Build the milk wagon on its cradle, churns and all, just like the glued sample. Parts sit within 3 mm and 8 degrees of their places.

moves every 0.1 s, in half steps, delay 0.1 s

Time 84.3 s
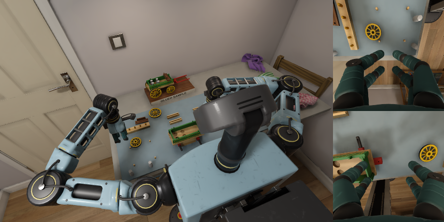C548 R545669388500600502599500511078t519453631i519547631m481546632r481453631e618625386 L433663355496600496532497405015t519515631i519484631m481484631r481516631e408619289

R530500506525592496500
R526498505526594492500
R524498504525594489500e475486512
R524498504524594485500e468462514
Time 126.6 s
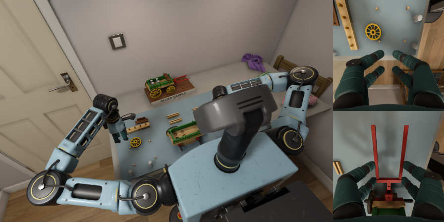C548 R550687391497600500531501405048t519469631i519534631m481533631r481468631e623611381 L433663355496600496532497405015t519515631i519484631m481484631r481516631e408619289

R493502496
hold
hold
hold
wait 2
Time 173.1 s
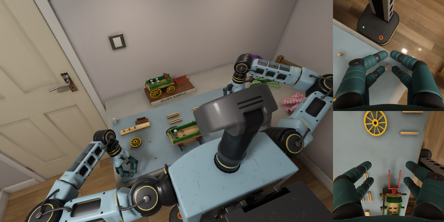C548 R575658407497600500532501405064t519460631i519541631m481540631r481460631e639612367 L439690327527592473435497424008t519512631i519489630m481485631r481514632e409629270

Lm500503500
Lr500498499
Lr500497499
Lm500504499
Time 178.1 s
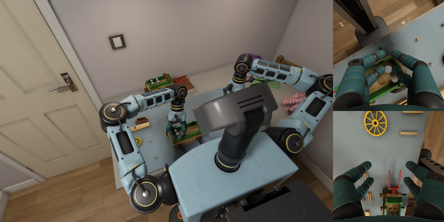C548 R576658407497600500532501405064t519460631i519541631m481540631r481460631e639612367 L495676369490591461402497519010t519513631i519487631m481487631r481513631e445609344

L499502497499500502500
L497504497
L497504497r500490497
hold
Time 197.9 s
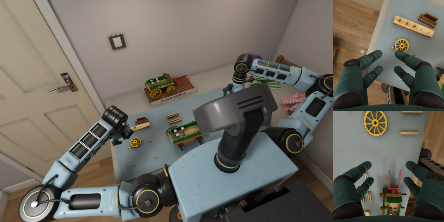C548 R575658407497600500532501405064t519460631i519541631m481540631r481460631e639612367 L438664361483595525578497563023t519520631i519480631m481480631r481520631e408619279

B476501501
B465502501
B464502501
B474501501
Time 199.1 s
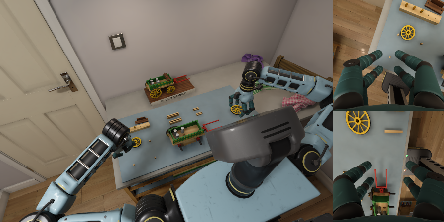C548 R580658392497600500532501405064t519460631i519541631m481540631r481460631e643612353 L442663345483595525578497563023t519520631i519480631m481480631r481520631e412619264

hold
hold
hold
R507508511501500496500t500491500i500509500m500509500r500491500
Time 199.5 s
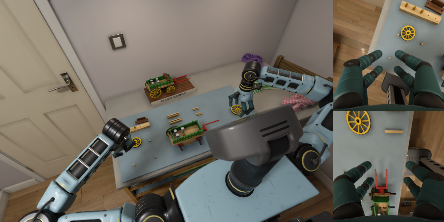C548 R579658393497600500532501405064t519460631i519541631m481540631r481460631e643612353 L442664346483595525578497563023t519520631i519480631m481480631r481520631e412619264

R514520526504498489500t500483500i500516500m500517500r500483500
R522534546512494470500i500515500m500515500
R530544559522490450500
R535552569529488434500
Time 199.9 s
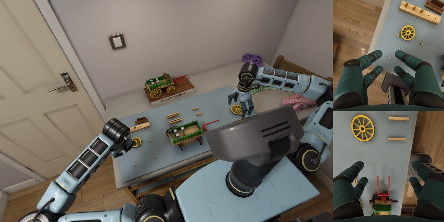C548 R583663400512599505535501406095t519444631i519556631m481556631r481445631e639610357 L442664346483595525578497563023t519520631i519480631m481480631r481520631e412619264

R537556576535486425500e421472557
R538560579540486423500e409480560
R539562581542484421500e407502561
R539566577543484424500e407528561
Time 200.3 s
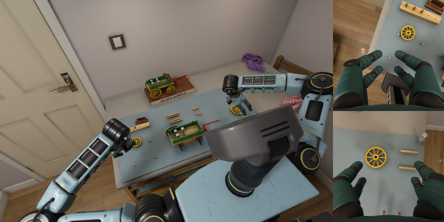C548 R589672412548585523542502409097t519443631i519557631m481557631r481443631e629607364 L442664346483595525578497563023t519520631i519480631m481480631r481520631e412619264

R535568569541484430500e411548556
R527566556533486448500e432556542
R522558541523490466500e457554527
R516548522e475546517
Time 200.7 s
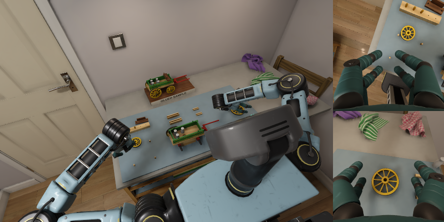C548 R595684424572554543550502413097t519443631i519557631m481557631r481443631e614613374 L442664346483595525578497563023t519520631i519480631m481480631r481520631e412619264

R507538509
R504524501
hold
hold
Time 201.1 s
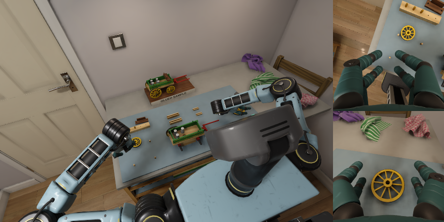C548 R596691426574549546551503414097t519443631i519557631m481557631r481443631e611620376 L442664346483595525578497563023t519520631i519480631m481480631r481520631e412619264

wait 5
R503498499
hold
hold
hold
R501512498
R500524500e494524504
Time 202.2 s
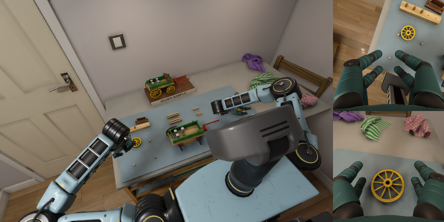C548 R596691426574549546551503414097t519443631i519557631m481557631r481443631e611620376 L442664346483595525578497563023t519520631i519480631m481480631r481520631e412619264

R499530502e499534504
R499526502
R502516501
hold
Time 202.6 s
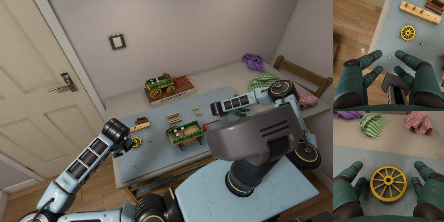C548 R596695427574549546551503414097t519443631i519557631m481557631r481443631e611624376 L442664346483595525578497563023t519520631i519480631m481480631r481520631e412619264

hold
hold
R501500498t500506500i500490500m500490500r500505500
R503502499
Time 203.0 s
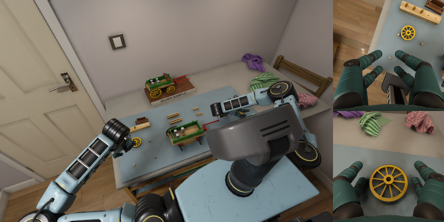C548 R596696427574549546551503414094t519445631i519555631m481555631r481444631e611625376 L442664346483595525578497563023t519520631i519480631m481480631r481520631e412619264

Rt500506500i500495500m500496500r500505500
Rt500506500i500496500m500496500r500505500
Rr500506500
Rt500505501i500493501m500493501r500507501
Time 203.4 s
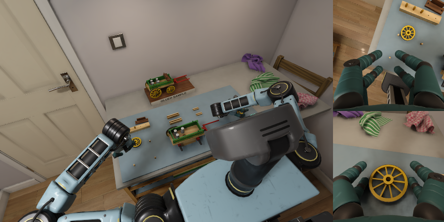C548 R596696427574549546551503414080t519452631i519548631m481549631r481450631e611625376 L442664346483595525578497563023t519520631i519480631m481480631r481520631e412619264

Rt500511501i500482500m500483500r500517501
R501496498t500499500i500500499m500499500r500503500
R501490498t500496500
R501480498i500509500
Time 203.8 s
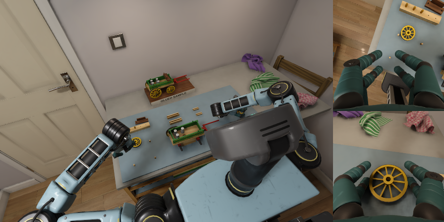C548 R596696427574549546551503414071t519455631i519542631m481548631r481452631e611624376 L442664346483595525578497563023t519520631i519480631m481480631r481520631e412619264

R501470498m500498500r500503500
R501464498i500502500
R503472499m500497500r500504501
R503484499m500496500
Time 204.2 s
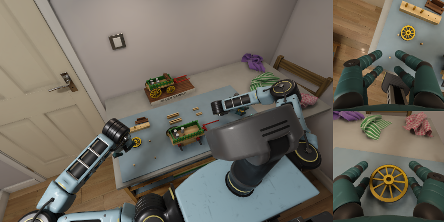C548 R596691427574549546551503414077t519453632i519547631m481549631r481452631e613622375 L442664346483595525578497563023t519520631i519480631m481480631r481520631e412619264

Rr500504500
Rm500496500
R501498498m500495500
R501494498r500505500
R501478498502498501500
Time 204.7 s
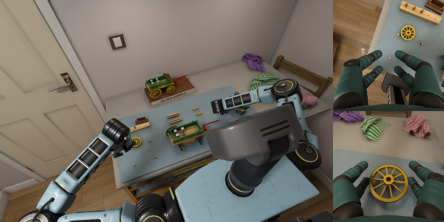C548 R596690427574549546551503414077t519453632i519547631m481548631r481452631e613621375 L442664346483595525578497563023t519520631i519480631m481480631r481520631e412619264

R501456498499494502500m500495500
R498426495496482505500
R494404487493468508500m500494500r500506500
R483400475489450513500
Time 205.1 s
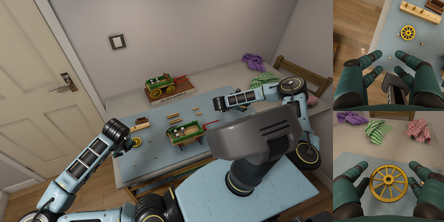C548 R596679426568552552559503420077t519453632i519547631m481548631r481452631e620615372 L442664346483595525578497563023t519520631i519480631m481480631r481520631e412619264

R473410463484436516500e612482427
R460428450480424516500r500506501e616516417
R455444442476418515500m500493501e611540412
R446462435475412512500r500507501
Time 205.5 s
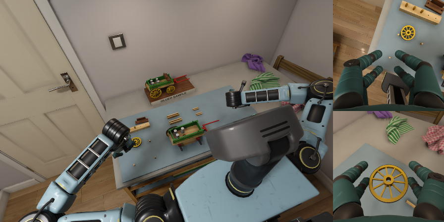C548 R590666419536564567587503451077t519453631i519547631m481548631r481452631e639616358 L442664346483595525578497563023t519520631i519480631m481480631r481520631e412619264

R441476433471410509500
R437488431470410507500
R437494431470410502500
R435498431469410498500r500508500
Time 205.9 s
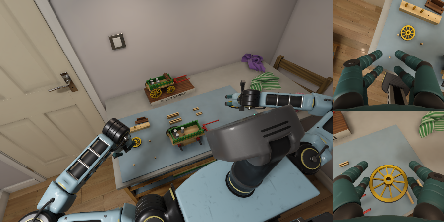C548 R580663408498577564600502501077t519453631i519547631m481548631r481452631e650623346 L442664346483595525578497563023t519520631i519480631m481480631r481520631e412619264

R433500430468410495500m500492500
R433498432469410491500
R433496436470410488500
R433496438472408482500e475460536
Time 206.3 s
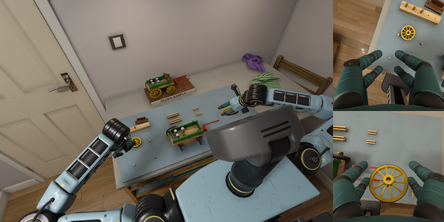C548 R568662397474588541585501552077t519453631i519547631m481547631r481452631e651623344 L442664346483595525578497563023t519520631i519480631m481480631r481520631e412619264

R433498438476408479500
R431498436478410478500m500491501r500509501
R430498433481410474500
R428498433485410471500
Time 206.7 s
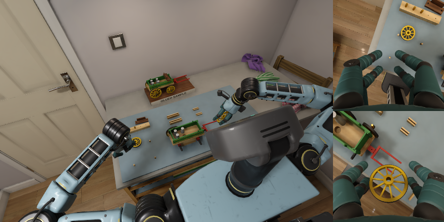C548 R556662387473595514546500589077t519453631i519547631m481547631r481452631e643614354 L442664346483595525578497563023t519520631i519480631m481480631r481520631e412619264

R426498432489410471500e402436568
R424500431493410470500m500491500e391438564
R427500430498410470500r500510500
R425500429502410469500
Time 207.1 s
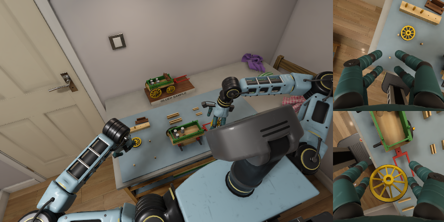C548 R543662376489599499494500600077t519453631i519547631m481547631r481452631e625603365 L442664346483595525578497563023t519520631i519480631m481480631r481520631e412619264

R426500428506410470500
R426498428512410472500m500490500e366462525
R427498430515410476500r500510500e367464511
R429498429519410477500e369468499
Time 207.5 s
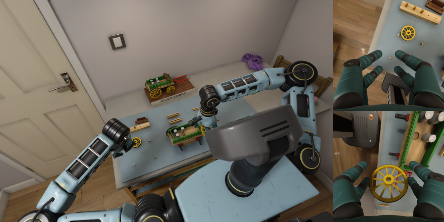C548 R529662364507600504443501582077t519453631i519547631m481547631r481453631e602596370 L442664346483595525577497563023t519520631i519480631m481480631r481520631e412619264

R431500430522412480500e374474490
R433506430525412483500e382478480
R437516431527412488500m500489500e390484475
R442530435529412491500r500511500e402490472
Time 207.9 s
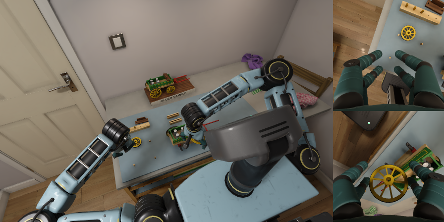C548 R516663351511596524409500541077t519453631i519547631m481547631r481453631e580591367 L442664346483595525577497563023t519520631i519480631m481480631r481520631e412619264

R450546442527414495500e412498472
R465562456526420498500
R478578471523430502500
R492596487520442505500
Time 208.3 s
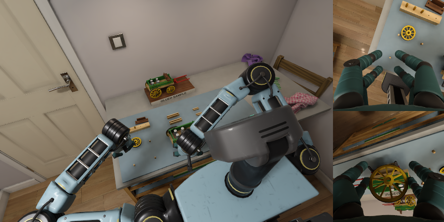C548 R508671343500591541400501498077t519453631i519547631m481547631r481453631e568591363 L442664346483595525578497563023t519520631i519480631m481480631r481520631e412619264

R499608496515452505500m500489500
R502594507509468505500m500488500
R499568515503482503500
R497538520501494503500r500512500
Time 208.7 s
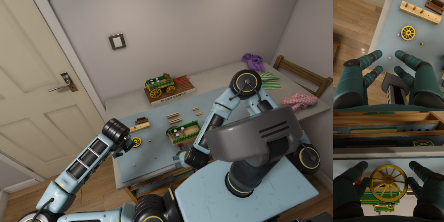C548 R507688342486587547404500472077t519453631i519547631m481547631r481453631e560596362 L442664346483595525578497563023t519520631i519480631m481480631r481520631e412619264

R497520522
R497508516m500488501
R499502508
hold
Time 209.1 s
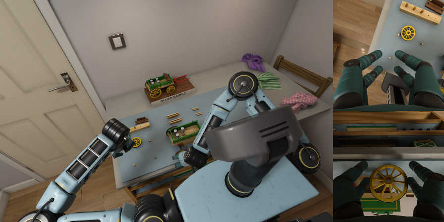C548 R506691346485587547405500470077t519453631i519547631m481547631r481453631e560598363 L442664346483595525578497563023t519520631i519480631m481480631r481520631e412619264

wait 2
R503500503m500487500r500513500
R504500506
R504500508
R502498507
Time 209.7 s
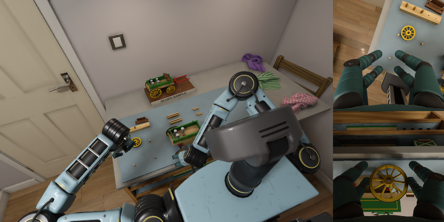C548 R506691347485587547404500470077t519453631i519547631m481547631r481453631e560598364 L442664346483595525578497563023t519520631i519480631m481480631r481520631e412619264

R501498509
R500498513
hold
R501500504
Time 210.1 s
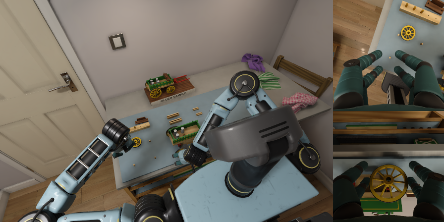C548 R506691348485587547405500470077t519453631i519547631m481547631r481453631e561598364 L442664346483595525578497563023t519520631i519480631m481480631r481520631e412619264

Rm500486500
hold
Rr500514500
R502500501m500486499
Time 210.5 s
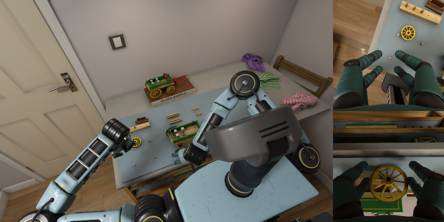C548 R506691349485587547404500470077t519453631i519547631m481547631r481453631e561598364 L442664346483595525578497563023t519520631i519480631m481480631r481520631e412619264

R499500508
R496498518498500499500
R492498523
R492500523
R493500521498500499500
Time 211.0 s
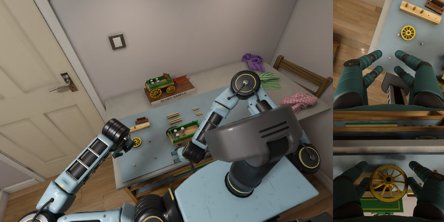C548 R505691352486588546405500470077t519453631i519547631m481547631r481453631e563599365 L442664346483595525578497563023t519520631i519480631m481480631r481520631e412619264

R494500517m500486500
hold
Rr500515500
R502500501
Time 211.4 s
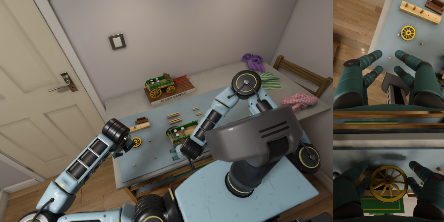C548 R503691355486588546404500470077t519453631i519547631m481547631r481453631e563599366 L442664346483595525578497563023t519520631i519480631m481480631r481520631e412619264

Rm500485501
hold
Rt500494499i500506500m500492502r500508501
Rt500492499i500508500m500495502r500505502
Rt500493500m500497502r500503502
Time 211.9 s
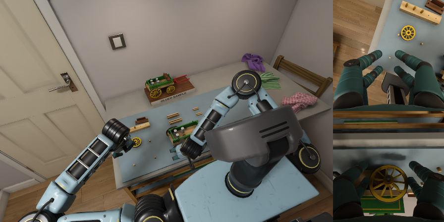C548 R503691355486588546404500470080t519452631i519548631m481547631r481453631e563599366 L442664346483595525578497563023t519520631i519480631m481480631r481520631e412619264

Rm500498502r500502502
Rm500499501r500501501
Rm500500501r500500501
Rm500501500r500499500
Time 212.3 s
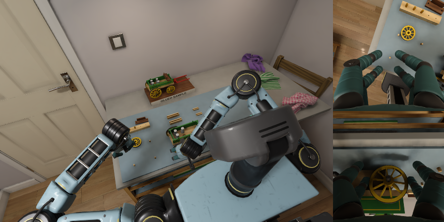C548 R503692355486588546404500470093t519445631i519554631m481548633r481451633e563599366 L442664346483595525578497563023t519520631i519480631m481480631r481520631e412619264

R503498497m500503499r500498500
R504496495m500504499r500496499
R506488489m500505498r500495498
R509476480
